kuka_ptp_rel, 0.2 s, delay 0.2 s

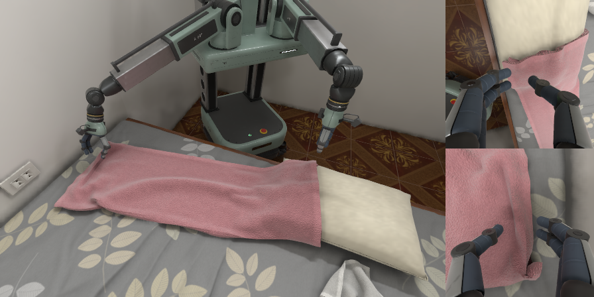R joints 76 73 230 15 -51 47, 268 -856 64, 29 -33 -90, -67 -74 6, 53, tips 0 -36 146, 12 35 146, -12 34 146. L joints -19 89 236 2 -79 144, 704 -72 218, 15 -9 -98, 56 -81 16, 27, tips 0 23 145, 12 -22 146, -12 -21 147. Torso joints 398. Camera 1068 -612 775, -63 28 -73, 39 92 1

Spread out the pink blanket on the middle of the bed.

R: PTP_REL {A1 0.16, A2 -1.12, A3 3.3, A4 0.95, A5 1.17, A6 -1.18}
R: GRIP(53.8)
L: GRIP(27.2)
